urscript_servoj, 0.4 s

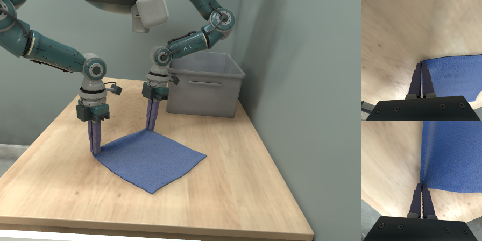R joints 29 53 -91 116 -150 66 -18, 152 -188 28, 0 0 -100, 100 10 0, 3. L joints 53 16 -126 110 31 -61 35, 127 31 29, 2 -14 -99, 99 11 0, 4. Torso joints 511. Camera 776 -546 447, -61 68 -41, 71 69 9
servoj([0.4981, 0.9244, -1.5947, 2.0328, -2.6162, 1.1535, -0.3111]) # right
rq_move(245) # right
servoj([0.9265, 0.2841, -2.1953, 1.9118, 0.5476, -1.0679, 0.6118]) # left
rq_move(244) # left
set_torso([0.511])

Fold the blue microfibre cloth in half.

servoj([0.6496, 0.9609, -1.5081, 2.1660, -2.4132, 1.3143, -0.3632]) # right
rq_move(255) # right
servoj([1.1370, 0.3473, -2.1319, 2.0760, 0.7466, -1.1049, 0.5504]) # left
rq_move(254) # left
